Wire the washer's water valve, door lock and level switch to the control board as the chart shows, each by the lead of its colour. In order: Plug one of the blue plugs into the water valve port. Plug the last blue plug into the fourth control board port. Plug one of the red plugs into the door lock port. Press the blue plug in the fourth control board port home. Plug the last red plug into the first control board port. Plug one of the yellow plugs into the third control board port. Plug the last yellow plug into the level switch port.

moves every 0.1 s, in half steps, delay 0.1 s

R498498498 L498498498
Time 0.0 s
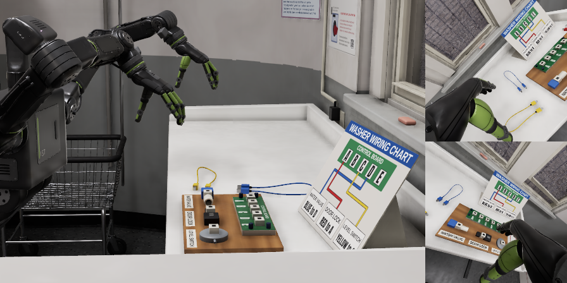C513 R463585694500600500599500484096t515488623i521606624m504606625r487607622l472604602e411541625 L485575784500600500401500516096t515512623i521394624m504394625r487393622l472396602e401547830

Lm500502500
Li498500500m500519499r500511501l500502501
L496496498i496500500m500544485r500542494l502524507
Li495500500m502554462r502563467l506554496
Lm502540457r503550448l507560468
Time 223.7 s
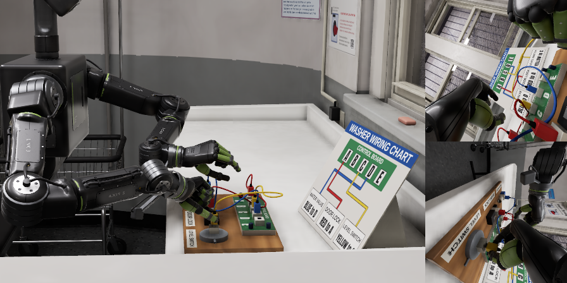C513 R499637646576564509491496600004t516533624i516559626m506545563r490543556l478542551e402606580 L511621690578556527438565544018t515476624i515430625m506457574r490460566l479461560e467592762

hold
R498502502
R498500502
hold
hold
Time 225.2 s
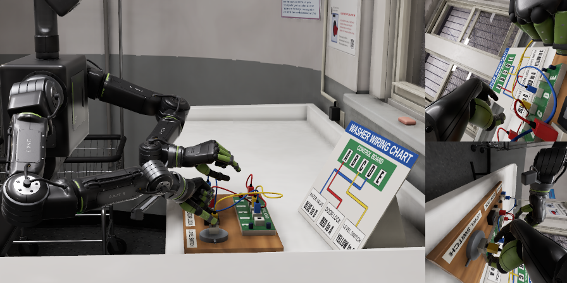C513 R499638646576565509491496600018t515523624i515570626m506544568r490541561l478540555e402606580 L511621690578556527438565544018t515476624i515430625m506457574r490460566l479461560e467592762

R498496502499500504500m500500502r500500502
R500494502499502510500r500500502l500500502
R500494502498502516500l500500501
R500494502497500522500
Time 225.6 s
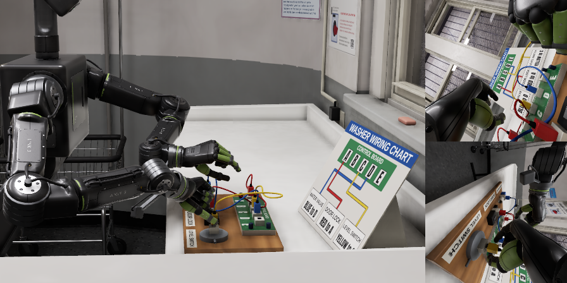C513 R499637646574567508492496600017t515524624i515570625m506543573r490541565l479539559e403605580 L511621690578556527438565544018t515476624i515430625m506457574r490460566l479461560e467592762

R502494502496500528500
R502492502496500530500
R502492502496500528500
R502492500496502528500
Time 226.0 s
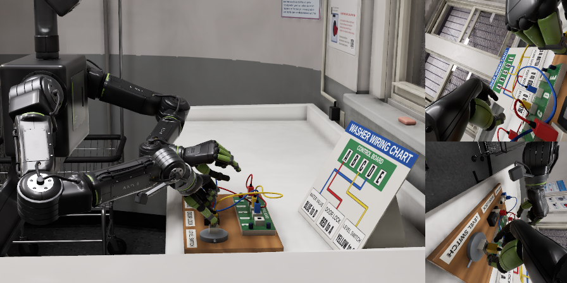C513 R499637646560580506492498600017t515524624i515570625m506543573r490541566l479539560e411605582 L511621690578556527438565544018t515476624i515430625m506457574r490460566l479461560e467592762

R502494502496502528500
R502494502496500528500
R504494503497500524500
R502494502497500518500
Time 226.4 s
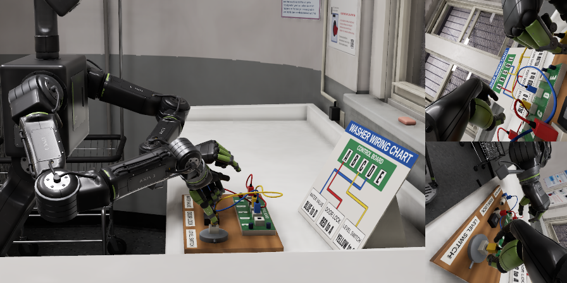C513 R499637646540592503493499600017t515524624i515570625m506543573r490541566l479539560e421604585 L511621690578556527438565544018t515476624i515430625m506457574r490460566l479461560e467592762

R500496502499500510500
hold
hold
hold
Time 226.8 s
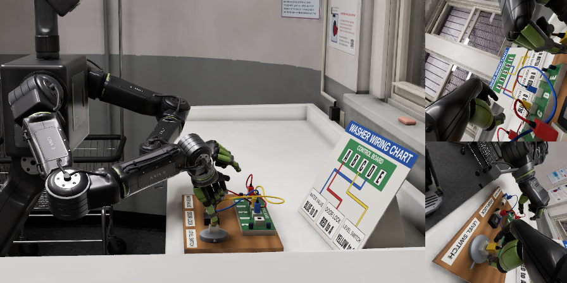C513 R499637646534594503493500600017t515524624i515570625m506543573r490541566l479539560e423604586 L511621690578556527438565544018t515476624i515430625m506457574r490460566l479461560e467592762

hold
hold
hold
hold
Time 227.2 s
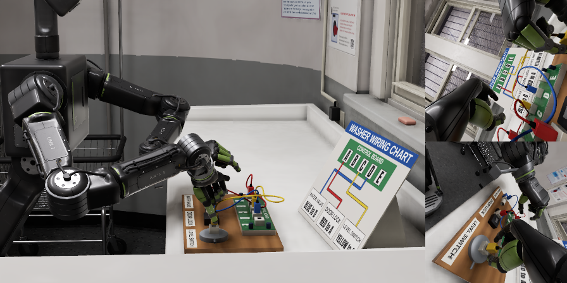C513 R499637646534594503493500600017t515524624i515570625m506543573r490541566l479539560e423604586 L511621690578556527438565544018t515476624i515430625m506457574r490460566l479461560e467592762

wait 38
R499496504
hold
R499498504
Rm500501501
hold
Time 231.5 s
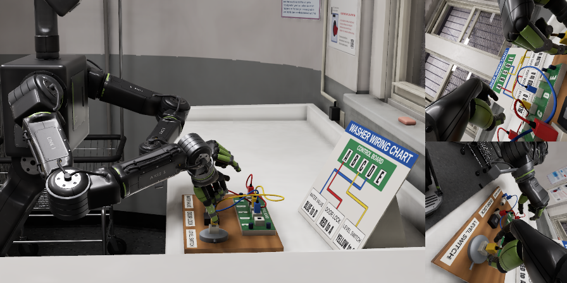C513 R500636646534594503493500600017t515524624i515570625m506543573r490541566l479539560e424604586 L511621690578556527438565544018t515476624i515430625m506457574r490460566l479461560e467592762

hold
Rt500503500i500497500
Rt500504500i500495500
Rt500504500
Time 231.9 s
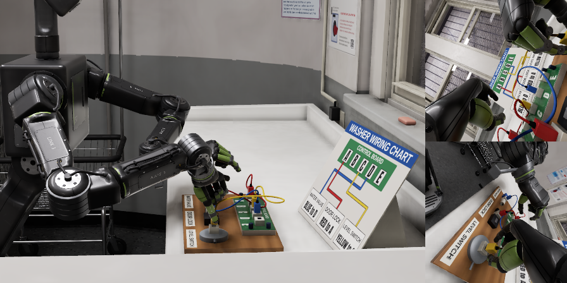C513 R500636646534594503493500600017t515525624i515569625m506544574r490541566l479539560e424604587 L511621690578556527438565544018t515476624i515430625m506457574r490460566l479461560e467592762

Rt500504500i500495500
Rt500504500i500495500
Rt500504500i500495500
Rt499504500i500495500
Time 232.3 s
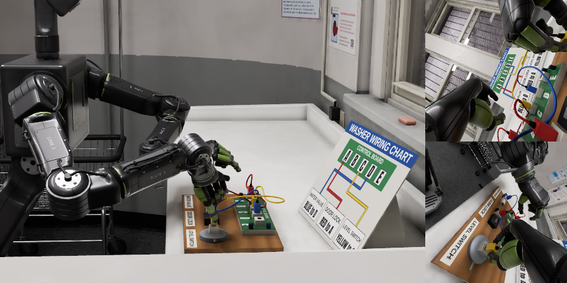C513 R500636646534594503493500600008t515530624i515563626m506544574r490541566l479539560e424604587 L511621690578556527438565544018t515476624i515430625m506457574r490460566l479461560e467592762

Rt500502499i501496499
Rt501517495i503482494m500500498r500500498l500500498
Rt503529488i506470486m500500497r500500497l501500497
Rt504535484i507466482m500500497r500500497
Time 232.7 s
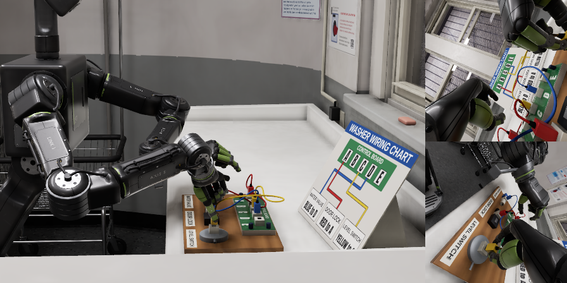C513 R500636646534594503493500600005t515532624i516560626m506544574r490541566l479539559e424604587 L511621690578556527438565544018t515476624i515430625m506457574r490460566l479461560e467592762

Rm500500497r500500497l501501497
Rm500500497r500500497
Ri507466482m500500497r500500497l500500498
Rm500500497r500500497l500500498
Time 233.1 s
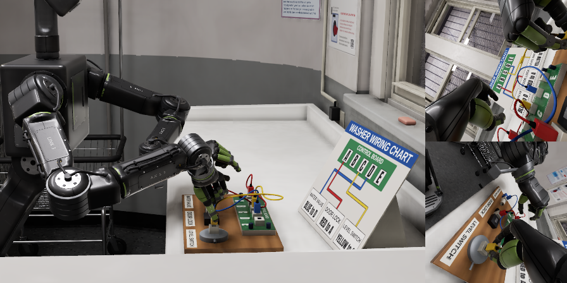C513 R500637646534594503493500600003t515533624i516559625m507544569r490541561l479540555e424604587 L511621690578556527438565544018t515476624i515430625m506457574r490460566l479461560e467592762

hold
Rm500500497r500501497l500501498
hold
Rm500500497r500501498l500501498
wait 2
R498500502m500501499r500501499l500501500
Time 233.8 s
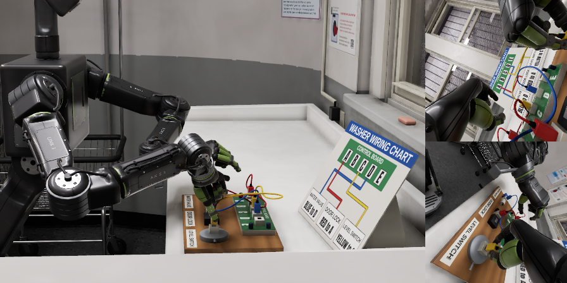C513 R500636646534594503493500600004t515533624i516559625m507544564r490542557l478541551e424604587 L511621690578556527438565544018t515476624i515430625m506457574r490460566l479461560e467592762

R496502501
R496504501
R498508502
R498512500
R498514500
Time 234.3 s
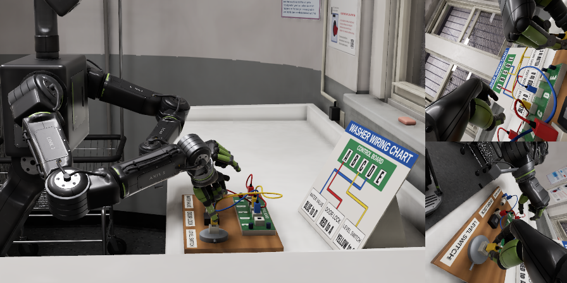C513 R500637646535594503494499600004t515533624i516559625m507545563r490542556l478542551e423604586 L511621690578556527438565544018t515476624i515430625m506457574r490460566l479461560e467592762

hold
hold
R498516500
R496518499
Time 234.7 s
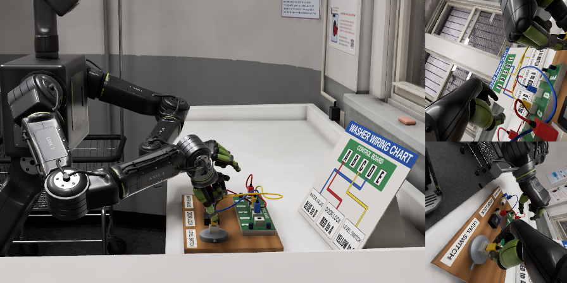C513 R500637646535594503494499600004t514534624i516560625m507545563r490542556l478542551e423605587 L511621690578556527438565544018t515476624i515430625m506457574r490460566l479461560e467592762

R496520499
R496520499
R496518499
R496520499
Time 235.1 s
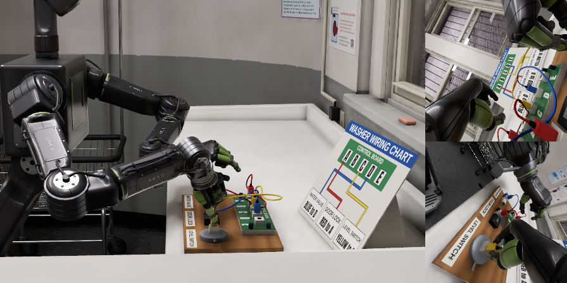C513 R499638646535594503494499600004t514534624i516560625m507545563r490542556l478542551e423605587 L511621690578556527438565544018t515476624i515430625m506457574r490460566l479461560e467592762

hold
R498520500
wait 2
R496524499
R496526499
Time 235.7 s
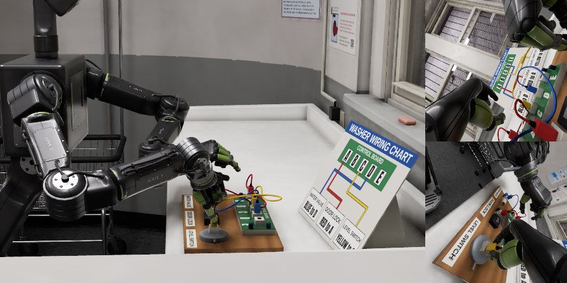C513 R499638646535593503494499600004t514534624i516560625m507545563r490542556l478542551e423605586 L511621690578556527438565544018t515476624i515430625m506457574r490460566l479461560e467592762

hold
hold
R496520499
R496514499
R498510500
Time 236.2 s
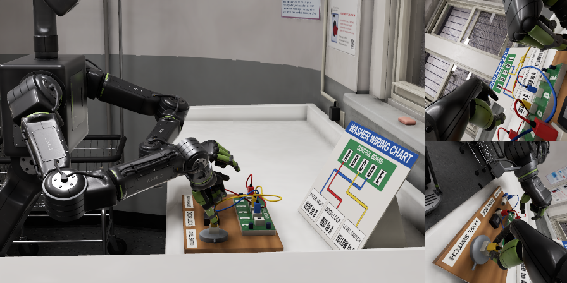C513 R499638646536593503494499600004t514534624i516560625m507545563r490542556l478542551e422605586 L511621690578556527438565544018t515476624i515430625m506457574r490460566l479461560e467592762

R498504498
R498500500
R498496500
R498496500
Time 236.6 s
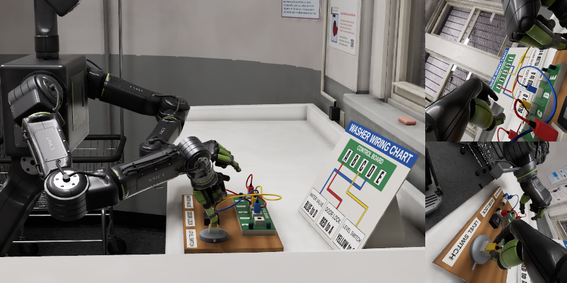C513 R499638646534594503493499600004t514534624i516560626m507545563r490542556l478542551e423605586 L511621690578556527438565544018t515476624i515430625m506457574r490460566l479461560e467592762

hold
hold
R498494502
R498492502
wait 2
R498494502t502518494i503481493
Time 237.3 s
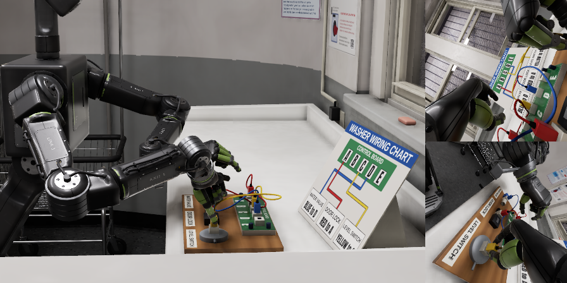C513 R499638646534594503493499600004t515533624i516560626m507545563r490542556l478542551e423605586 L511621690578556527438565544018t515476624i515430625m506457574r490460566l479461560e467592762

R498496502t499500500i500499500
Rt500498500i500502500
Rt500496500i500504500
R494486501t501491499i500510499m500500502r500499502l500499501
R488474502t501487500i500515499m500498506r500497503l500500503
